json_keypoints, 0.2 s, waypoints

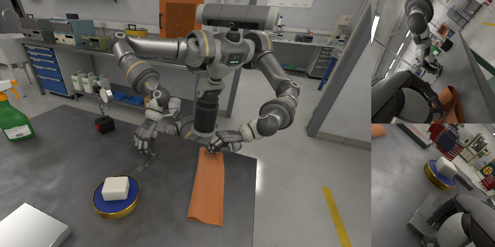R 454 -505 14, 3 -2 -100, 63 -77 4, 15, tips 12 25 105, 18 52 106, 3 53 105, -11 53 101, -24 49 92. L 558 -290 32, -4 -47 -88, 42 79 -44, 0, tips 17 -31 105, 18 -40 100, 4 -40 100, -11 -55 102, -23 -59 92. Camera 953 -603 453, -76 37 -53, 40 91 6
{"right": {"points": [450.1, -502.3, 134.2, 442.4, -491.4, 13.6, 464.7, -518.6, 14.9], "thumb": [11.9, 24.7, 104.5], "index": [18.4, 52.4, 105.8], "middle": [3.0, 52.6, 104.9], "ring": [-10.5, 52.6, 100.9], "little": [-23.6, 48.6, 91.9]}, "left": {"points": [563.1, -234.0, 137.6, 562.3, -282.3, 27.4, 553.9, -298.2, 36.2], "thumb": [17.3, -30.5, 105.2], "index": [18.0, -40.3, 100.3], "middle": [3.5, -39.6, 99.8], "ring": [-10.7, -55.0, 102.0], "little": [-23.4, -59.3, 92.2]}}

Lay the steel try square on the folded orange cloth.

{"right": {"points": [450.1, -502.1, 134.9, 447.1, -497.1, 14.6, 460.0, -512.8, 15.3], "thumb": [12.6, 41.7, 99.3], "index": [17.0, 43.1, 102.7], "middle": [3.5, 49.0, 103.8], "ring": [-10.2, 49.7, 100.0], "little": [-23.5, 48.6, 91.9]}, "left": {"points": [566.5, -224.5, 141.6, 565.6, -272.9, 31.3, 557.3, -288.8, 40.2], "thumb": [17.4, -35.5, 103.9], "index": [17.2, -35.1, 97.5], "middle": [3.6, -39.7, 99.8], "ring": [-10.7, -55.1, 101.9], "little": [-23.4, -59.5, 92.2]}}
